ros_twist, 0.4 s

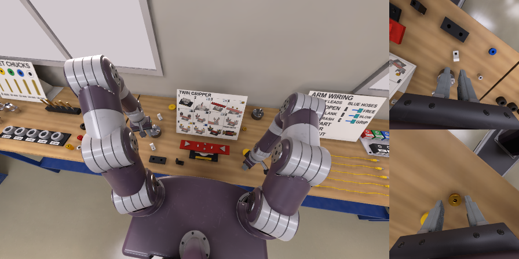R 328 -258 39, 1 0 -100, -71 70 0, 46. L 371 328 182, 0 0 -100, -36 93 0, 19. Base. Head 8 57. Camera 12 10 853, 53 8 -84, 14 -99 0

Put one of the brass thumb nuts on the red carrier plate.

right_twist: {linear: {x: -0.001, y: 0.005, z: -0.014}, angular: {x: 0.00, y: 0.00, z: 0.00}}
right_gripper: {position: 0.046}
left_twist: {linear: {x: 0.000, y: 0.000, z: 0.000}, angular: {x: 0.00, y: 0.00, z: 0.00}}
left_gripper: {position: 0.019}
cmd_vel: {linear: {x: 0.000, y: 0.000}, angular: {z: 0.000}}
head: {pan: 0.00, tilt: 0.00}
